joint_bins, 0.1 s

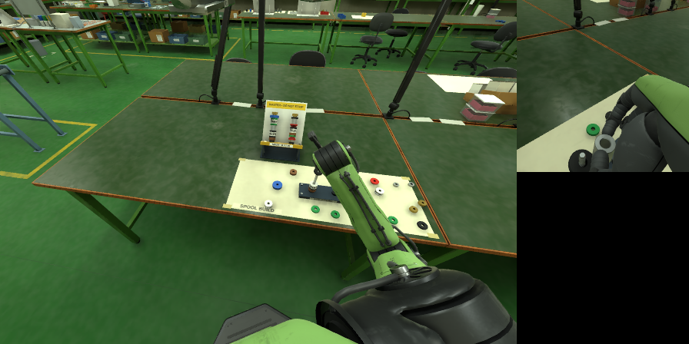R joints 13 36 123 -111 95, 487 -392 180, 44 3 -90, 6 -100 0, 8, tips 18 30 107, 19 62 108, 7 44 63, -10 42 56. Torso joints 649. Base. Head -18 48. Camera 125 -25 663, 64 -21 -74, -31 -95 0

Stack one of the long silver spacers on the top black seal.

129 127 124 134 124 0 128 128 128 128 128 128 128 128 128 128 128 128 128 128 128 128 128 128
